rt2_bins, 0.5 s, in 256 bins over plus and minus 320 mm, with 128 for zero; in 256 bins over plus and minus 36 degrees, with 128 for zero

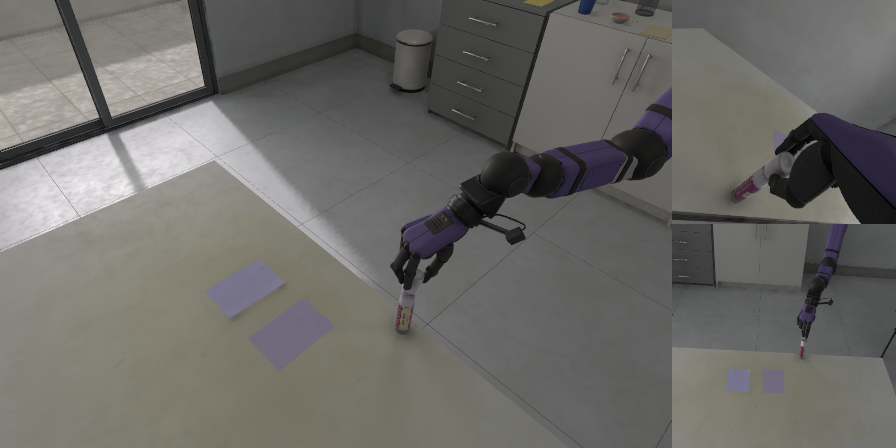R 497 -568 151, 11 -16 -98, 61 -77 20, 25, tips 15 27 122, 23 66 123, 7 67 123, -8 29 64, -17 31 56. Base. Camera 1056 -554 771, -71 -20 -67, -28 96 0

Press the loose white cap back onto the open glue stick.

0 128 128 123 128 128 128 228 128 128 128 128 128 128 128 128 128 128 128 128 128 128 128 128 128 128
